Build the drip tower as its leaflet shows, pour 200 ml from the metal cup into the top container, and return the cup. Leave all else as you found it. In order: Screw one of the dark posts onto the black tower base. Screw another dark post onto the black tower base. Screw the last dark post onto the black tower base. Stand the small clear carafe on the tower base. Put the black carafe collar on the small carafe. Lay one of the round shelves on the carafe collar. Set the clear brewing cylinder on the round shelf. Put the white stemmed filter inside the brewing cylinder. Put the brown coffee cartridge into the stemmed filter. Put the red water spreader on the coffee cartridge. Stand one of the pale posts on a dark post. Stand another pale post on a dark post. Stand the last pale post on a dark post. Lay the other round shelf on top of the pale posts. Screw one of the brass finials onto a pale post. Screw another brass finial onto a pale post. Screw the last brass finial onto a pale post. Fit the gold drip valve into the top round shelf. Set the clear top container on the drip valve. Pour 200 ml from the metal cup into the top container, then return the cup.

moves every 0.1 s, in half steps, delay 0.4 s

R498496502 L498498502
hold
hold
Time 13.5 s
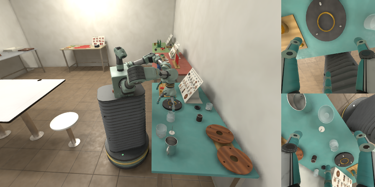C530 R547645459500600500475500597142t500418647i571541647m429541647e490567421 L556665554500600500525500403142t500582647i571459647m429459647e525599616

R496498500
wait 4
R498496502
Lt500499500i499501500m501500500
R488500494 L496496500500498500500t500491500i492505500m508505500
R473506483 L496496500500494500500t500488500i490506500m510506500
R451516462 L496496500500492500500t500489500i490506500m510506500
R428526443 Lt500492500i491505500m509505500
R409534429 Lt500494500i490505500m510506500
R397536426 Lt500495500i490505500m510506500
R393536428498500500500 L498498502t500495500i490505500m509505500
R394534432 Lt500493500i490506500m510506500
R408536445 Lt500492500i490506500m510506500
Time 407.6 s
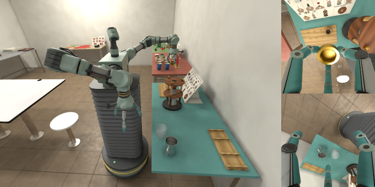C530 R475620389500600500507500600142t500418647i571541647m429541647e409536387 L584612609500600500529500404053t500535646i530484646m470483646e515559627

B500437499
B500441499
Lt500481494m520514491 B499447500
B500454500
B500462500
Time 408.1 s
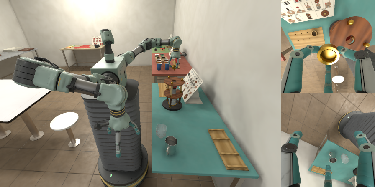C530 R473620354500600500507500600142t500418647i571541647m429541647e407535353 L581612574500600500529500404053t500535646i530484646m470484646e513560592

B500470500
B500479500
B500488500
hold
hold
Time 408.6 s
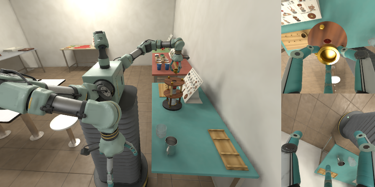C530 R470620328500600500508500600142t500418647i571541647m429541647e404535327 L579612547500600501529500404053t500535646i530484646m470484646e511560566

hold
hold
L498494496500500500500
hold
hold
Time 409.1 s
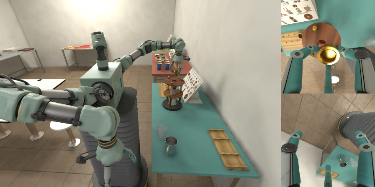C530 R470620323500600500508500600142t500418647i571541647m429541647e404535321 L579612542500600500529500404053t500535646i530484646m470484646e511560560

hold
hold
L495510514500496500500
L493524524500492500500
L491548538500486500500
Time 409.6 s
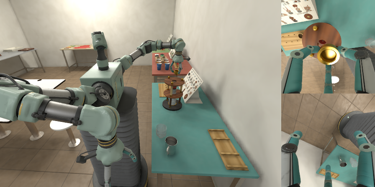C530 R470620323500600500508500600142t500418647i571541647m429541647e404535321 L579612542500600500529500404053t500535646i530484646m470484646e511559560

L490562546500482500500i481514492
L491564540500482500500
L493552528500486500500
L495530514
hold
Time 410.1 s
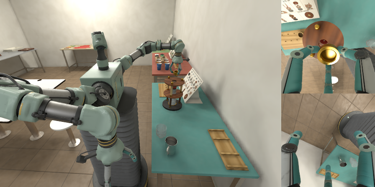C530 R470620323500600500508500600142t500418647i571541647m429541647e404535321 L578616545500600500533500406053t500535646i530484646m470484646e510562562

L496500500
hold
hold
hold
L498500500
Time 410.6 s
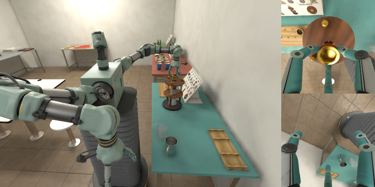C530 R470620323500600500508500600142t500418647i571541647m429541647e404535321 L577626551500600500541500409053t500535646i530484646m470484646e508567565

L498504500
L498508500500500498500
L498510498
L498510498
L498508498
L498506500
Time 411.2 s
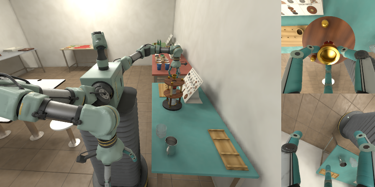C530 R470620323500600500508500600142t500418647i571541647m429541647e404535321 L577626551500600500541500409053t500535646i530484646m470484646e508568565

L498506500
L498508500
L498508500
L498510500
L498510500
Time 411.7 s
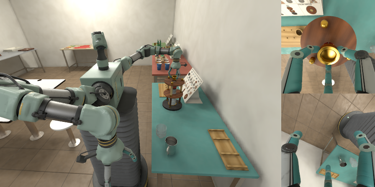C530 R470620323500600500508500600142t500418647i571541647m429541647e404535321 L577629551500600500541500409053t500535646i530484646m470484646e508569566

L498512500
L498510500
L496512500
L496512500
L496512500
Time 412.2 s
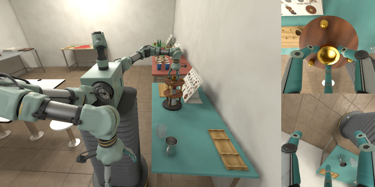C530 R470620323500600500508500600142t500418647i571541647m429541647e404535321 L578632551500600500541500409053t500535646i530484646m470484646e508571566

L498510500
L498508500
L498508500
L498508500
L498506500
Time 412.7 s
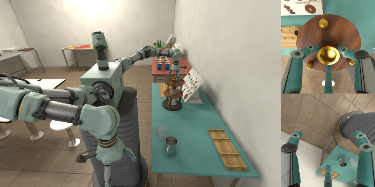C530 R470620323500600500508500600142t500418647i571541647m429541647e404535321 L577635551500600500541500409053t500535646i530484646m470484646e508572566

L498504500
hold
hold
L498498500
hold
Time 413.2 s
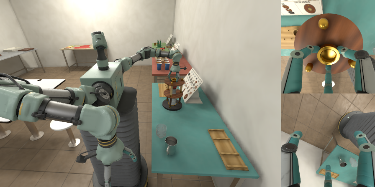C530 R470620323500600500508500600142t500418647i571541647m429541647e404535321 L578637551501600500541500409053t500535646i530484646m470484646e508573566

hold
hold
hold
hold
Lt500489497i489509496m512509496
Lt500498500i498502500m502502500
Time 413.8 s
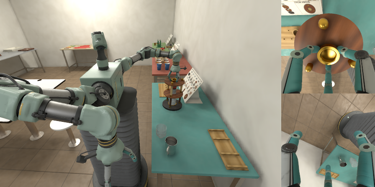C530 R470620323500600500508500600142t500418647i571541647m429541647e404535321 L578637551500600500541500409053t500535646i530484646m470484646e508573566

Lt500501500i501499500m499499500
Lt500502500i502499500m498499500
Lt500503500i503498500m497498500
Lt500506500i506497500m494497500
Lt500506500i506496500m493496500
Lt500504500i505496500m493495500
Lm494495500
Li501499500m495496501
Lm497497501
hold
